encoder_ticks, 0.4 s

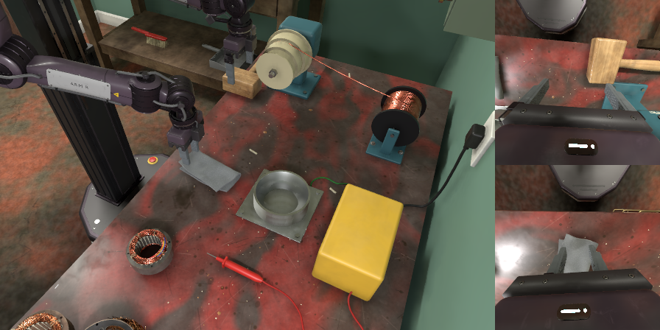R joints -3 4 -26 83 -13 -78 33, 381 -73 35, 0 0 -100, -10 99 0, 43. L joints -12 1 -3 106 6 -94 -3, 388 215 135, 0 0 -100, 0 100 0, 110. Torso joints 886. Camera 830 -595 762, -30 58 -76, 89 46 -1
2016,2094,1755,2989,1896,1158,2426,43,1909,2062,2008,3258,2121,977,2017,110,886

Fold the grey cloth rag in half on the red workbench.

2016,2097,1754,2999,1890,1152,2421,43,1909,2062,2008,3258,2121,978,2017,110,886
